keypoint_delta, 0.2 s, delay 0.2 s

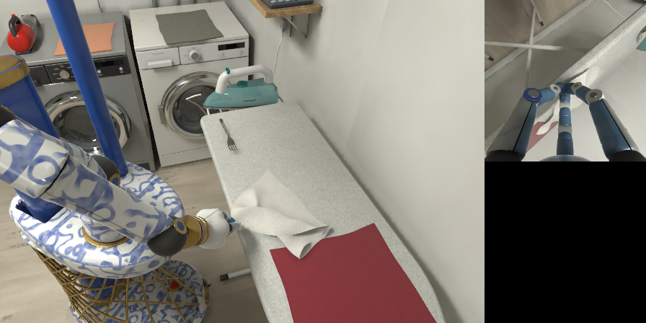R -22 686 496, 45 67 58, 41 -74 54, 0, tips 0 -8 147, 5 3 147, -4 2 148. Camera 1578, 0 69 73, 100 0 0

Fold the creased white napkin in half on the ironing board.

R508474513476535470504496508t500523485i473484477m530483474
